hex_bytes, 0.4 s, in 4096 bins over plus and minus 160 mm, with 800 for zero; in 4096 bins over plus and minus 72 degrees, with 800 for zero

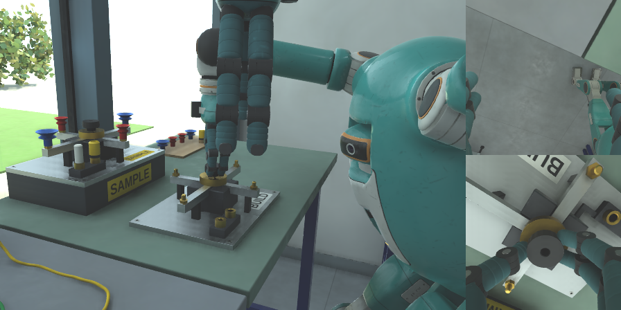R -31 236 776, 1 100 -2, 25 -2 -97, 25, tips 0 -21 145, 12 21 146, -12 21 146. L 12 62 361, 0 100 0, 4 0 100, 126, tips 0 75 145, 12 -74 147, -12 -74 147. Base. Camera 1150, 1 26 96, 100 -3 0

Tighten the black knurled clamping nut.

80F7F98027F47EDD39EA4800800800800800800800800800800800800800800800000800800800800800800800800800800800800
